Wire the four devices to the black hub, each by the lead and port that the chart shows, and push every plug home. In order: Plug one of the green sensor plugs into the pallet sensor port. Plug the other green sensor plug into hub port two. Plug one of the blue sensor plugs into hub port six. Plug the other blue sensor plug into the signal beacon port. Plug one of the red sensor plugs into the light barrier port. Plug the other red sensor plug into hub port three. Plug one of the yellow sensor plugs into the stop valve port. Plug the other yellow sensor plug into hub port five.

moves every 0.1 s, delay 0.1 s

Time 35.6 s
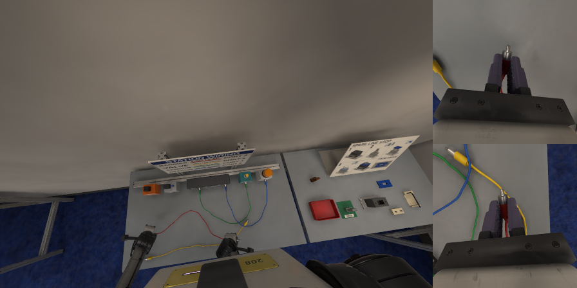C568 R523741203532595503510499400013e558644165 L398744212468594510529500596013e411640152

R477500531500473500500 L501494516500521499500
R478500531500473501500 L500495519500521500500
R478499531500472501500 L499496521500521500500
R478499529500472500500 L499497521500521500500
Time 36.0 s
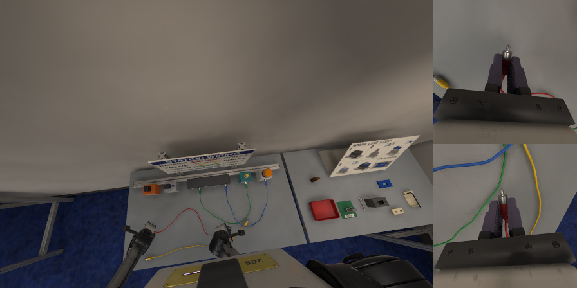C568 R513740216528595515548499412013e557650175 L399741218473594519558500582013e402637155

R476499530501473500500e500512528 L498498522500521500500
R476499530500473501500 L498499521500521500500
R477500530500473501500 L498499521500521500500
R477500529500472500500 L498499520500521500500
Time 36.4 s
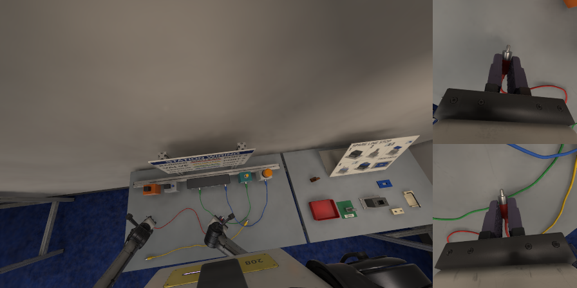C568 R503740229520595525579500438013e557655186 L398740227479594527580500560013e393636163

R477499530500472500500 L498500520500521499500e476494526
R477499530500472500500 L498501520500522499500
R477499529500473501500 L498501520500521500500
R478501528500473501500 L499502519500517500500
